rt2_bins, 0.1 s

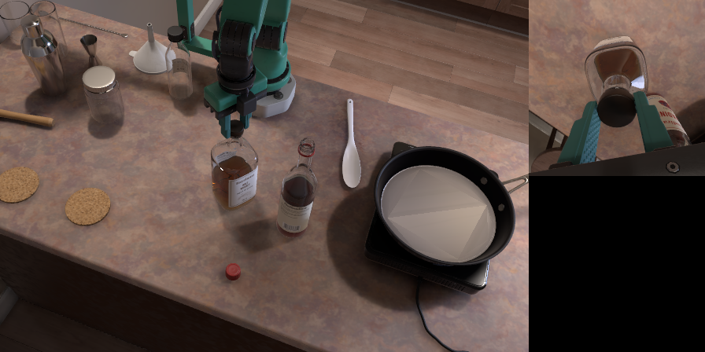R 332 52 1155, 1 0 -100, -84 54 -1, 34. Camera 982 306 1969, -56 -16 -81, -35 94 6

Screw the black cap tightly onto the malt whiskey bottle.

0 128 128 129 130 128 128 127
